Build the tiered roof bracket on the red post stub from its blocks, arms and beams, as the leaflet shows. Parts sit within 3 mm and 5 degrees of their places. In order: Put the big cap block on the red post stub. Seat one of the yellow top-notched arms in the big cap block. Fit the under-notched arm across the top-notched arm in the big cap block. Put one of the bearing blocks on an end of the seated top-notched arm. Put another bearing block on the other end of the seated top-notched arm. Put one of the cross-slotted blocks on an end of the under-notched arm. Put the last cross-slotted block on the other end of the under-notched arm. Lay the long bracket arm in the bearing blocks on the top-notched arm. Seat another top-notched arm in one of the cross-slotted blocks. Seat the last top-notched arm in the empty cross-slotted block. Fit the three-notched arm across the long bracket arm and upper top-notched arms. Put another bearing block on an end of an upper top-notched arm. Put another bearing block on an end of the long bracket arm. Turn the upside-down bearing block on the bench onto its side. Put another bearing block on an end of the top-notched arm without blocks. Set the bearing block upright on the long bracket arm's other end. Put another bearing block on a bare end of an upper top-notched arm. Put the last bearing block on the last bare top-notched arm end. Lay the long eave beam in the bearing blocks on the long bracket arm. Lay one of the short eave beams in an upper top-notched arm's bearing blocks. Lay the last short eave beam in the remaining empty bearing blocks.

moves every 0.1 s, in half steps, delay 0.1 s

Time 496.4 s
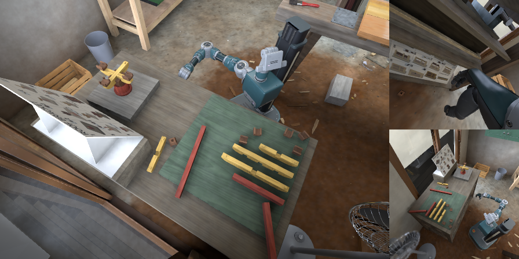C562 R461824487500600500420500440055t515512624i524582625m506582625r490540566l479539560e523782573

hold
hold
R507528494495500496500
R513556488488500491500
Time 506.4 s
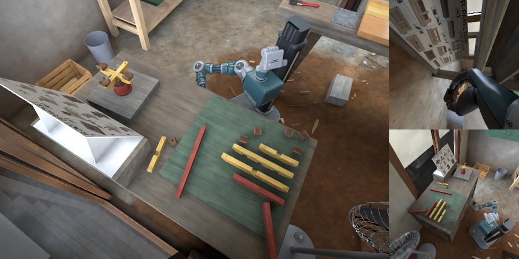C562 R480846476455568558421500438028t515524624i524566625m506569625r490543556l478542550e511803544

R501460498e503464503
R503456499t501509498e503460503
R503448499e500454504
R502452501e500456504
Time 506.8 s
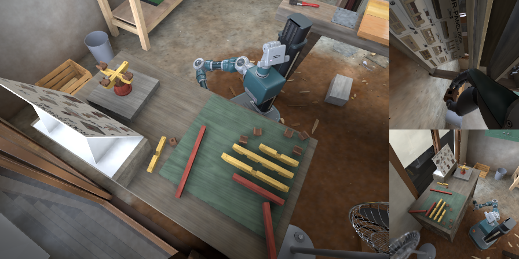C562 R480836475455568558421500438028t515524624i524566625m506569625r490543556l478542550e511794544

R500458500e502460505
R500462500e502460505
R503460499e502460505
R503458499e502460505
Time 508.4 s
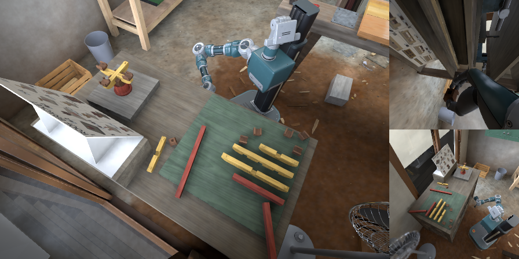C562 R480800476455568558421500438028t515524624i524566625m506569625r490543556l478542550e511759544

R503456499e502454507
R503458499e502456507
R503458499e502458507
R502458501e502458507
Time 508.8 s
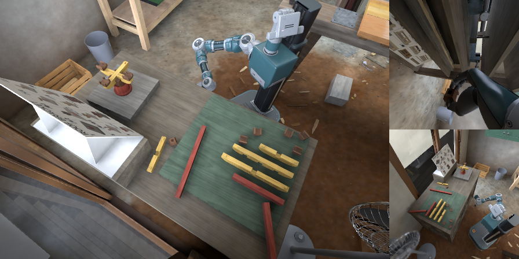C562 R480791476455568558421500438028t515524624i524566625m506569625r490543556l478542550e510750544

R500462500e503460508
R503462499e504460506
R503458499e502456505
R503458499e502456507
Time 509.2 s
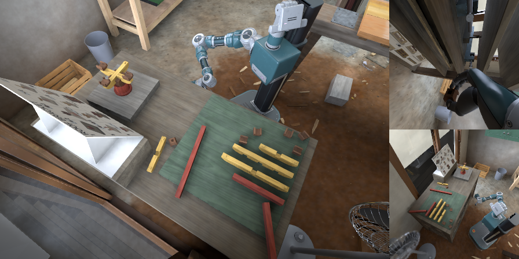C562 R480781476455568558421500438028t515524624i524566625m506569625r490543556l478542550e510741544

R503460499e502458507
R503462499e502460507
R503462499e503462508
R503466499e504462506
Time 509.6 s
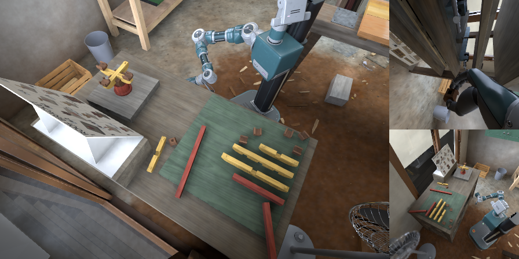C562 R480774476455568558421500438028t515524624i524566625m506569625r490543556l478542550e510732544

R503474499e504462506
R503482499e504474506
R503488499e503486508
hold
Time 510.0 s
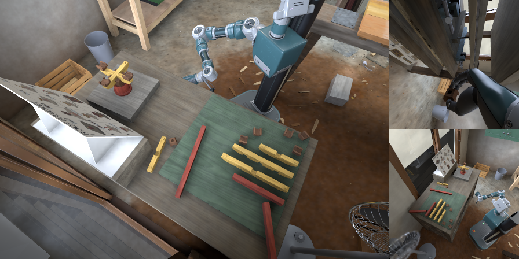C562 R480769476455568558421500438028t515524624i524566625m506569625r490543556l478542550e511727544

hold
hold
R503496499
R503490499e502488507
R503482499e502480507
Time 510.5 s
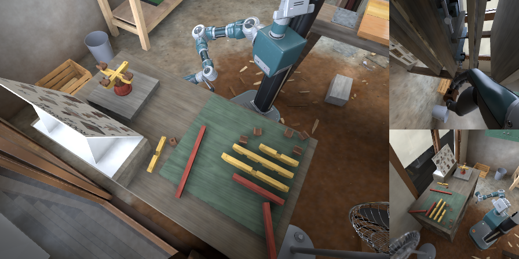C562 R480769476455568558421500438028t515524624i524566625m506569625r490543556l478542550e511726544

R503474499e502472507
R503468499e502466507
R503462499e502460507
R503456499e502458507
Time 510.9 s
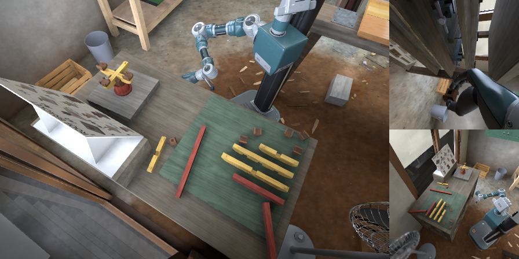C562 R480763476455568558421500438028t515524624i524566625m506569625r490543556l478542550e511719544

R503450499e502456507
R503456499e503456508
R503456499e503454508
R504456500e502452507
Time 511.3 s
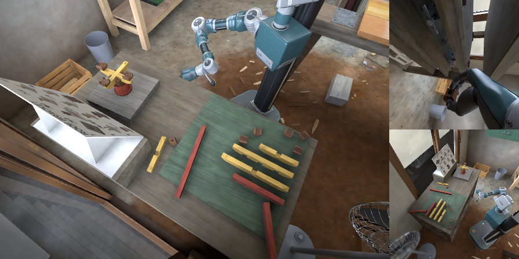C562 R479753476455568558421500438028t515524624i524566625m506569625r490543556l478542550e511710544

R503458499e502456507
R503464499e503460508
R503462499e503458508
R504458500e503454508
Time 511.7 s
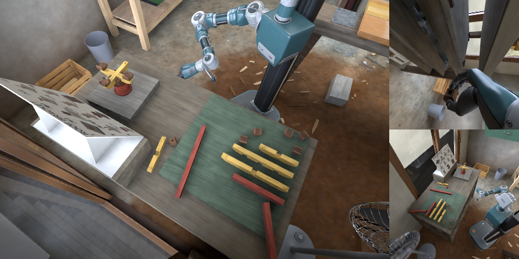C562 R479744476455568558421500438028t515524624i524566625m506569625r490543556l478542550e510701544

R503454499e502454507
R503458499e502456507
R503460499e503458508
R504458500e503456508
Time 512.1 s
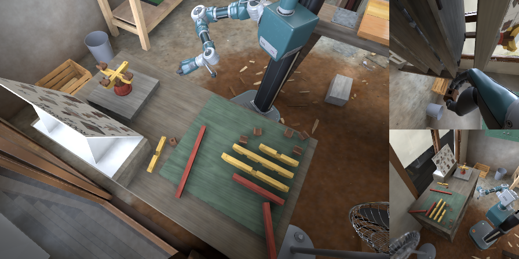C562 R479733476455568558421500438028t515524624i524566625m506569625r490543556l478542550e510692544

R505458498e503456508
R503458497e502454507
R503460499e501454509
R503460499e503456510
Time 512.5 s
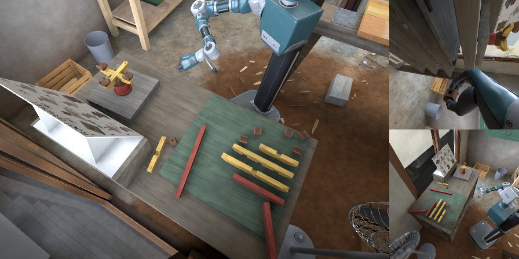C562 R479725476455568558421500438028t515524624i524566625m506569625r490543556l478542550e510683544

R503458499e503456510
R503460499e503456510
R504462500e503458510
R504464500e503460510
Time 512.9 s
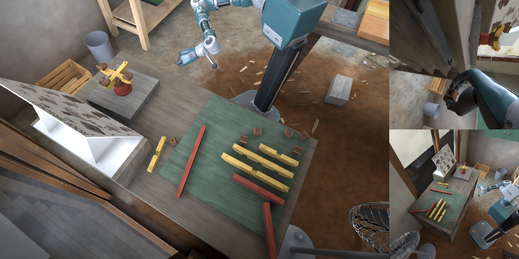C562 R479716476455568558421500438028t515524624i524566625m506569625r490543556l478542550e510674544

R503464499e503460510
R503462497e503458510
R505458498e503456510
R505460498e503456510
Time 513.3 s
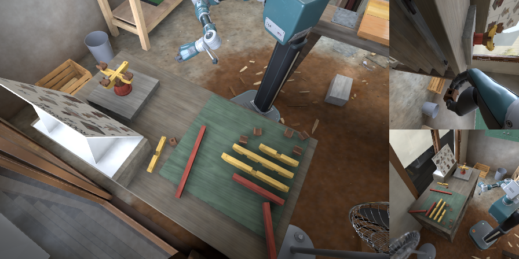C562 R479707476455568558421500438028t515524624i524566625m506569625r490543556l478542550e510666544

R503460499e503456510
R503460499e503456510
R503460499e503456510
R504460500e503456510
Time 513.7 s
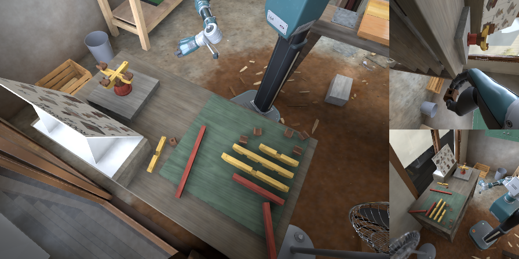C562 R479699476455568558421500438028t515524624i524566625m506569625r490543556l478542550e510657544

R505462498e503456510
R505466498e503456510
R503472497e505458510
R503478499e505468510
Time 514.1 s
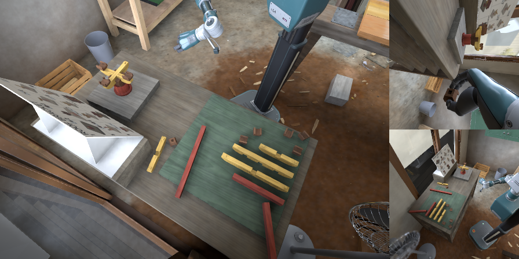C562 R480691476455568558421500438028t515524624i524566625m506569625r490543556l478542550e511649544

R503486499e503480510
hold
hold
hold
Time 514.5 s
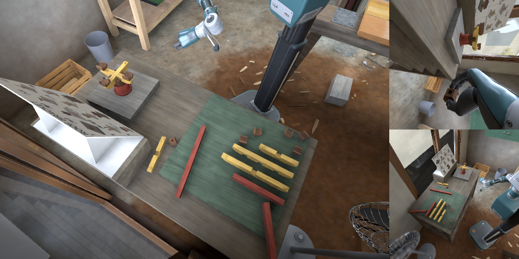C562 R479689476455568558421500438028t515524624i524566625m506569625r490543556l478542550e511647544

hold
B503501504
B510503514
B520506529
B530509545
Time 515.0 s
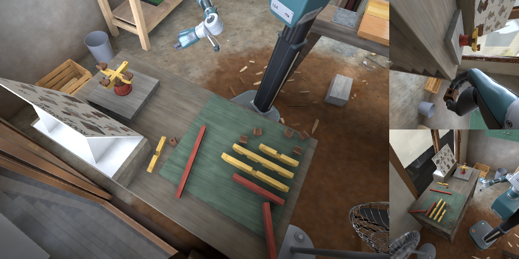C562 R479688471453568556423500436028t515524624i524566625m506569625r490543556l478542550e505647536

B539512556
B546514563
B550515567
B549515568
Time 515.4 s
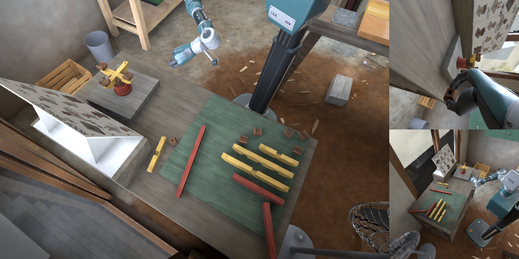C562 R471689434444568548435500424028t515524624i524566625m506569625r490543556l478542550e485647502

B546515564
B540513557
B532510546
B522507533
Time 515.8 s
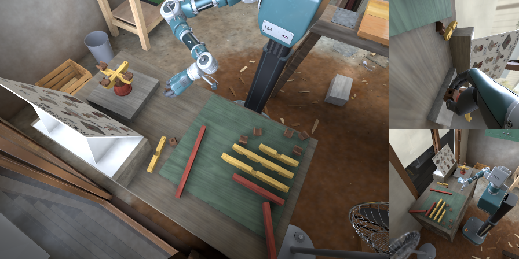C562 R470689392437568537450500413028t515524624i524566625m506569625r490543556l478542550e472647465

B511503518
hold
hold
hold
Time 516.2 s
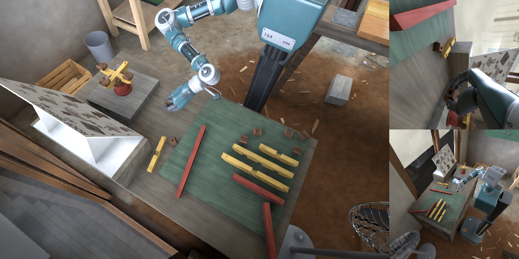C562 R471689383435568534454500411028t515524624i524566625m506569625r490543556l478542550e471646459

hold
hold
hold
R504498501
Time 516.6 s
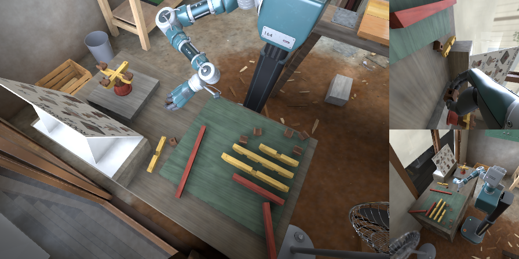C562 R471689383435568534454500411028t515524624i524566625m506569625r490543556l478542550e471647459

hold
hold
hold
R502522501499498497500
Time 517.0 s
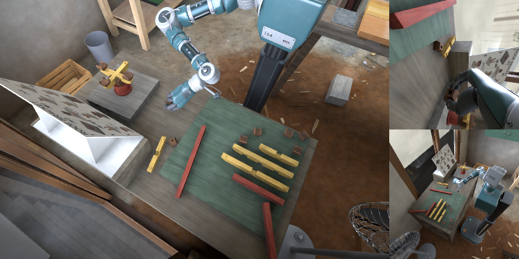C562 R471689383435568534454500411028t515524624i524566625m506569625r490543556l478542550e471647459

R502544501498496495500
R501556503498496495500
R502556501498496495500
R502554501498496493500
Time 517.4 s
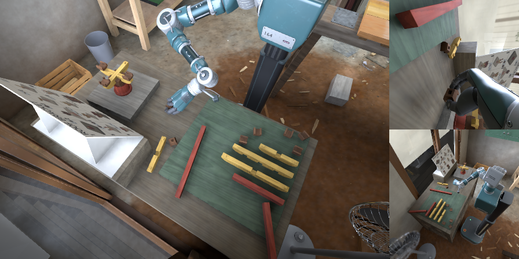C562 R471700383437571531456501410028t515524624i524566625m506569625r490543556l478542550e472650461

R502544501498496495500
R503524503
hold
hold
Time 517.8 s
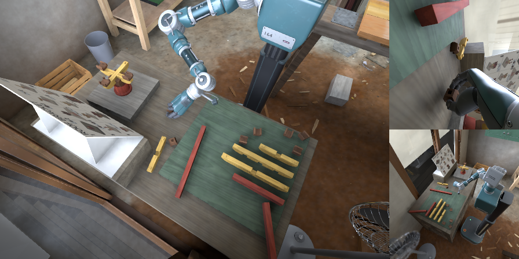C562 R471707383438573529458501409028t515524624i524566625m506569625r490543556l478542550e473652463

R503498499
R503500499
R503504499
R503508499
R503510499501500498500
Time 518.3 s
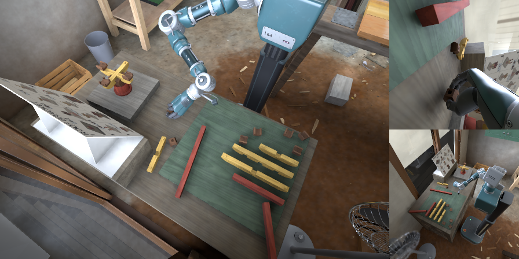C562 R471708383438573529458501409028t515524624i524566625m506569625r490543556l478542550e473652463

R504510500
R504510500
R503508499
R502498501t500510498m500493498
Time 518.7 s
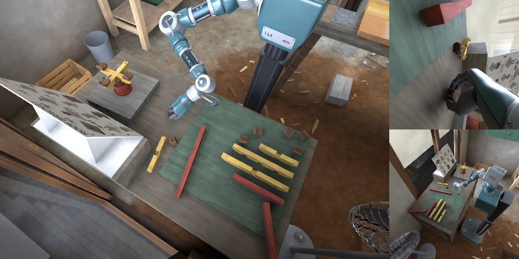C562 R471709383439573529458501409028t515524624i524566625m506568625r490543556l478542550e474653462

Rt501511498
hold
hold
hold
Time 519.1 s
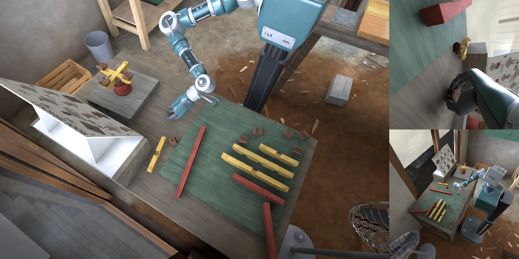C562 R471709383439573529458501409028t515525624i524566625m506569625r490543556l478542550e474653462

hold
Rt501509499m500494498
Rt500504499i500499500m500497499
Rt500499500i500501500m500501500
R504500501
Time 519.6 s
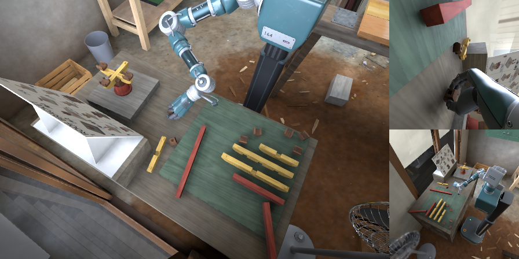C562 R471709383439573529458501409030t515523624i524567625m507570626r490543556l478542550e474653462

Rt500499500i500502500m500502500
R504494501t500498500i500503500m500502500
R502470501t500495500i500505500m500505500
R502446501498500499500t500490500i500511500m500509500r500500503l500499501
R502444501495502492500t500492500r500499504l500499504
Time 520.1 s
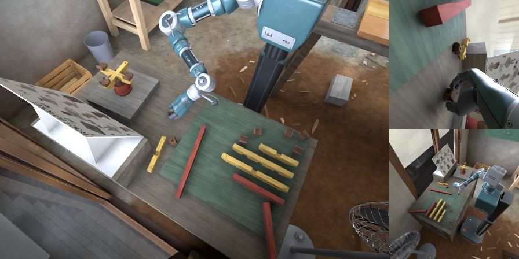C562 R471705383439573529458501409038t515520624i524571625m507574626r490543556l478542550e473651463

R501456503491502479500i500507500r500498507l501498507
R496466505484502464500r500499504
R492472505477502453500r500500503l500500502
R492478505474502445500r500500502l500500502
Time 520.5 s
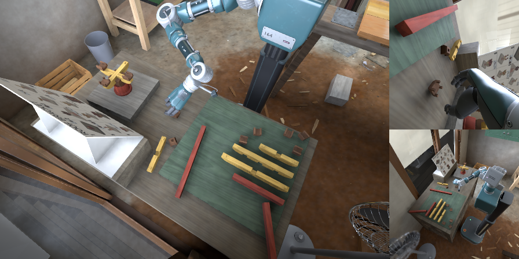C562 R471697383455586523457501410052t515513624i524580625m507580626r490541563l479540557e471643473

R492480505472502444500r500500502
R492484505472502444500
R491488507472502444500r500499501
R489492507472502444500r500499501l501499501
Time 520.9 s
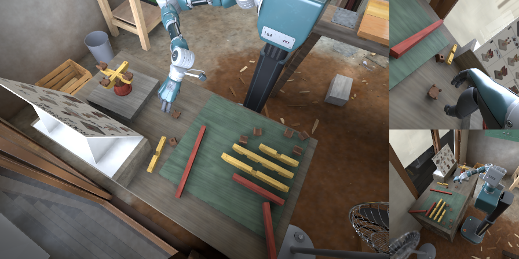C562 R470694384494600504457501410052t515513624i524580625m507580626r490541565l478540559e471634487

R489494507472502444500
R490498505474502445500
R490500505473504447500r500500501
R490504505473504447500e511514517
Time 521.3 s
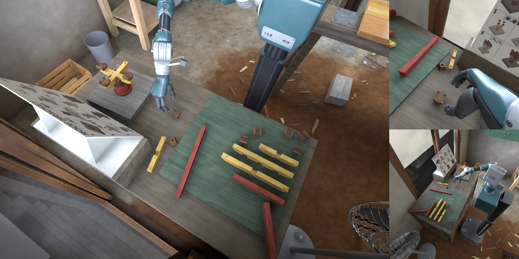C562 R469693384534593485456501410052t515513624i524580625m507580626r490540566l479539560e473630494

R492506505472504449500e515540512
R496512505476502455500e515550506
R499516504481502465500
R502526501487500478500
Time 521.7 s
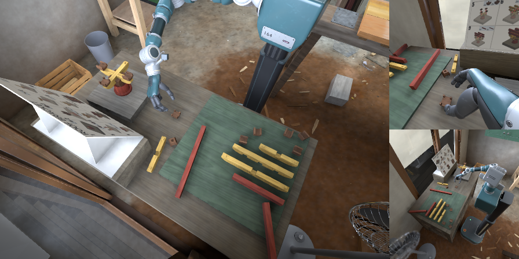C562 R468694385564570467454501411052t515513624i524580625m507580626r490540566l479539560e476638495

R504538501
R504528501
R503510499
R503500499
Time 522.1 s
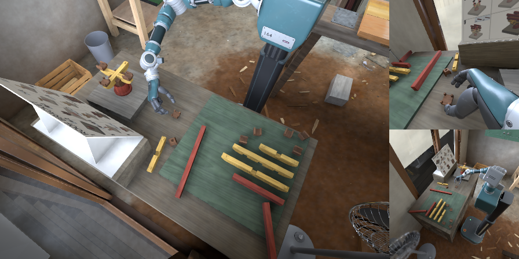C562 R468700385567566466454500411052t515513624i524580625m507580626r490540566l479539560e477643494

hold
hold
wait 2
R504496501
hold
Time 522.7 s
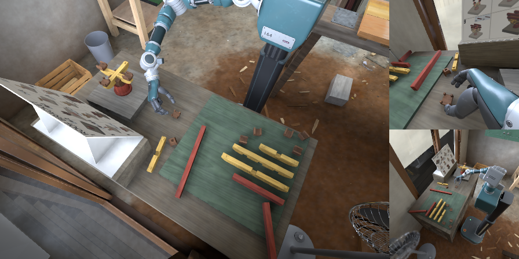C562 R468700385567566466454500411052t515513624i524580625m507580626r490540566l479539560e477643494

hold
R504498500
hold
Rt500499500i500502500m500502499
R502484501t500498500
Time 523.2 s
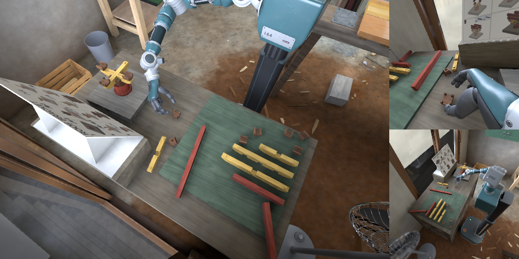C562 R468700385567566466454500411053t515513624i524580625m507581625r490540566l479539560e477643494

R504468500501500503500m500502500
R510466497507500511500
R513474494513500522500
R517478494518500532500
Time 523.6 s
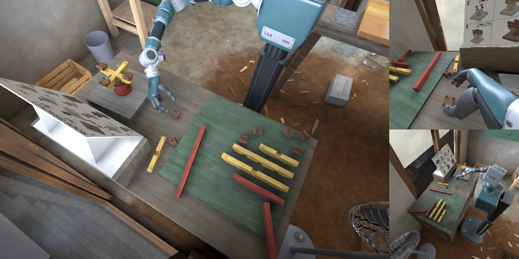C562 R469694384561573469454501411056t514511624i524582625m507583625r490540566l479539560e475637495

R522480493519500539500
R524484492522500545500e489468494
R525490490524500545500
R522494487525500548500
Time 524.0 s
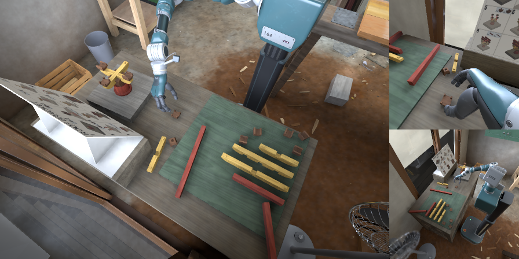C562 R473692383535592483454501411056t515511624i524582625m507583625r490540566l479539560e473631494

R522502487527500549500
R519506488522502545500
R516514491516502536500
R512526496510500523500
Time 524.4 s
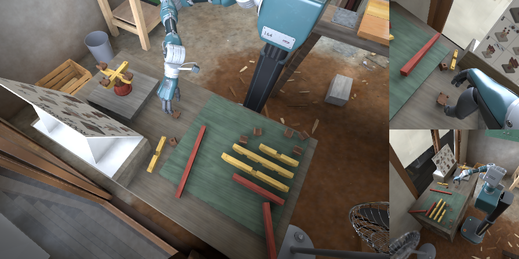C562 R475694381505600498453500412056t515511624i524582625m507583625r490540566l479539560e472637486

R507538498
R504538501
R504520501
R504504501502500501500
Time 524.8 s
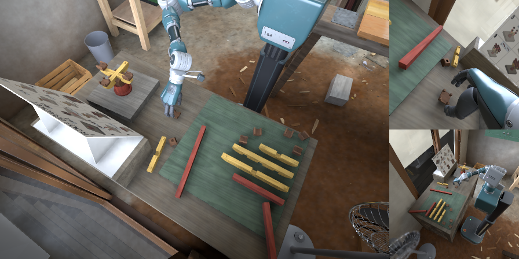C562 R476700381501600500453500412056t515511624i524582625m507583625r490540566l479539560e472640484

hold
hold
hold
R502522501
R500542500497500501500
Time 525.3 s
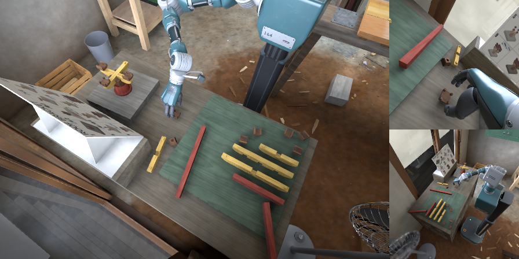C562 R475700381500600501453501412056t515511624i524582625m507583625r490540566l479539560e472641484

R500550500
R500542500
R503524499
hold
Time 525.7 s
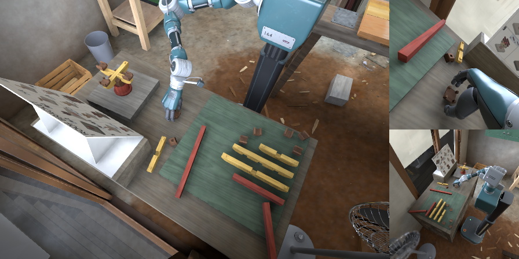C562 R475710381500600500453500412056t515511624i524582625m507583625r490540566l479539560e474645483

hold
hold
Rt500506500i500494500m500494500
Rt500512500i500489500m500489500
Rt500512500i500488500m500488500
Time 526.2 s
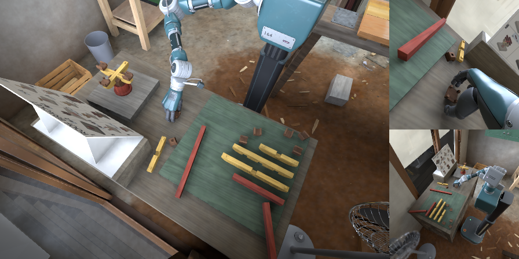C562 R475711381500600500453500412050t515514624i524579625m507579625r490540566l479539560e474645483

Rt500511500i500488500m500488500
Rt500508500i500496500m500495500
Rt501499500i499500500m500499500
Rt501504499i499499500m499498499r500500499l500500499
